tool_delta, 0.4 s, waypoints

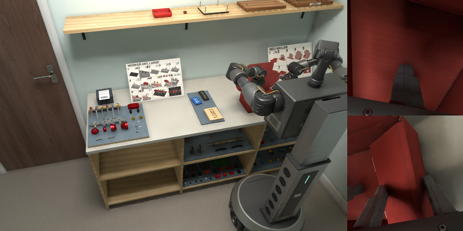R 754 1175 1544, -30 93 23, 94 25 22, 55. L 627 1221 1518, 13 99 4, -22 -1 97, 0. Base. Camera 2037, 0 66 75, 100 0 0

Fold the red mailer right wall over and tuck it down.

R497507512490499497491 L502500509501500500501 B500500500
